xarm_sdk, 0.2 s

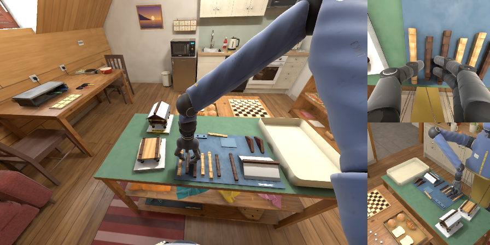R 533 -22 878, 0 0 -100, -6 -100 0, 22, tips 0 -23 176, 15 22 178, -15 22 178. Base. Camera 141 -29 1479, 76 5 -65, 4 -100 -2
arm.set_servo_cartesian([533.3, -21.5, 877.8, 179.8, 0.0, -3.2])
arm.set_gripper_position(123)
arm.move_thumb(0.0, -23.0, 176.3)
arm.move_index(15.2, 21.5, 177.6)
arm.move_middle(-15.2, 21.5, 177.6)
base.move(0.0, 0.0, 0.0)

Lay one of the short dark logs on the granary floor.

arm.set_servo_cartesian([532.6, -20.6, 862.2, 179.9, 0.1, -2.7])
arm.set_gripper_position(129)
arm.move_thumb(0.0, -23.2, 175.9)
arm.move_index(15.2, 22.2, 177.8)
arm.move_middle(-15.2, 22.3, 177.6)
